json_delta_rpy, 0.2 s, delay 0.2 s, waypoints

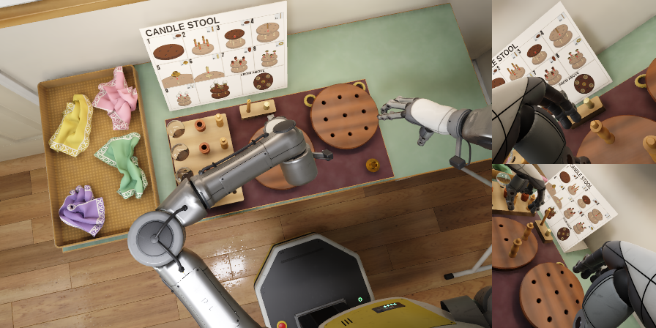R 530 -249 262, 0 0 -100, 87 50 0, 104, tips 9 -10 133, 25 112 135, 6 113 135, -11 113 131. L 623 50 167, 3 0 -100, -100 0 -3, 47, tips 13 -19 134, 26 -83 135, 7 -83 135, -11 -44 71. Base. Camera 423 217 1087, 17 -6 -98, -30 -95 0

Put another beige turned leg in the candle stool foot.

{"right": {"position": {"x": -0.2, "y": -0.8, "z": -0.1}, "rotation": {"roll": -0.1, "pitch": 0.0, "yaw": 0.2}, "middle": {"middle_x": 0.1, "middle_y": 0.0, "middle_z": 0.0}}, "left": {"position": {"x": 31.6, "y": 79.4, "z": 0.5}, "rotation": {"roll": -0.2, "pitch": -0.6, "yaw": 0.1}, "thumb": {"thumb_x": -0.1, "thumb_y": 0.0, "thumb_z": 0.1}, "index": {"index_x": 0.0, "index_y": 0.5, "index_z": -0.1}, "middle": {"middle_x": 0.0, "middle_y": 0.7, "middle_z": 0.0}, "ring": {"ring_x": 0.0, "ring_y": 0.0, "ring_z": 0.1}}, "base": {"forward": -0.6, "left": -0.4, "turn_left": 0.0}}
